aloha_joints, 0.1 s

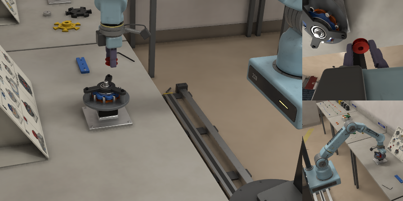R joints 3 45 -3 86 -14 58 -23, 642 -46 134, 0 -1 -100, 3 -100 1, 35. Torso joints 532. Base. Camera 921 1213 743, -26 -83 -49, -96 29 2
[0.049, 0.777, -0.044, 1.496, -0.239, 1.016, -0.407, 0.48, 0.532, 0.000, 0.000, 0.000]

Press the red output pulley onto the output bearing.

[0.006, 0.784, -0.034, 1.452, -0.263, 1.060, -0.415, 0.36, 0.532, 0.000, 0.000, 0.000]
